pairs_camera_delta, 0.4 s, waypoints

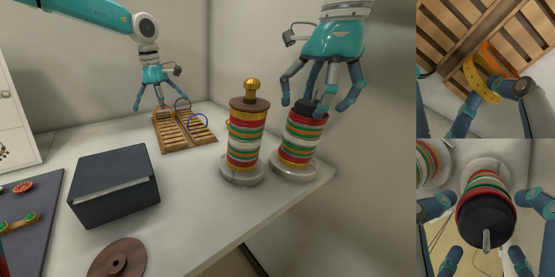R 198 -67 307, 1 85 52, 95 15 -26, 78, tips 0 -45 123, 45 0 123, 0 45 123, -46 0 123. L -158 -118 554, 9 83 55, 39 48 -79, 9, tips 0 10 123, 85 0 117, 0 -12 124, -85 0 117. Base. Head 34 31. Camera 1064, 0 -85 -52

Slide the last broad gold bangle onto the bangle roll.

R: position x=-14 y=-59 z=-34 rotation rx=+3.9 ry=-1.8 rz=+1.9 grip=+1 thumb thumb_x=+0 thumb_y=+0 thumb_z=+0 index index_x=+0 index_y=+0 index_z=+0 middle middle_x=+0 middle_y=+0 middle_z=+0 ring ring_x=+0 ring_y=+0 ring_z=+0 | L: position x=+0 y=-8 z=-4 grip=-9 thumb thumb_x=+0 thumb_y=-7 thumb_z=-4 index index_x=-4 index_y=+0 index_z=+2 middle middle_x=+0 middle_y=+11 middle_z=-5 ring ring_x=+5 ring_y=+0 ring_z=+3 | base forward=+0 left=+0 turn_left=+0.0
